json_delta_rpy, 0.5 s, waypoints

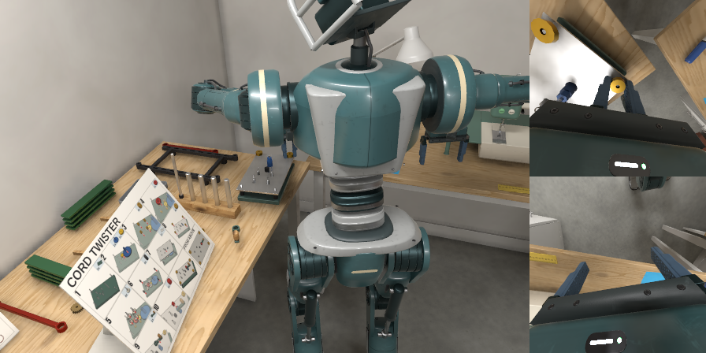R 273 -332 111, 0 0 -100, 0 100 0, 110. L 455 139 66, 1 0 -100, 17 -99 0, 25. Base. Camera -903 210 869, 84 2 -55, -3 -100 -7

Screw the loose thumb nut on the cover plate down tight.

{"right": {"position": {"x": 0.1, "y": 0.1, "z": 0.1}, "rotation": {"roll": -0.1, "pitch": 0.0, "yaw": 0.0}}, "left": {"position": {"x": 0.1, "y": 0.5, "z": 0.8}, "rotation": {"roll": 0.4, "pitch": -0.1, "yaw": -25.7}, "grip": 0.19}, "base": {"forward": -0.5, "left": 0.2, "turn_left": 0.0}}
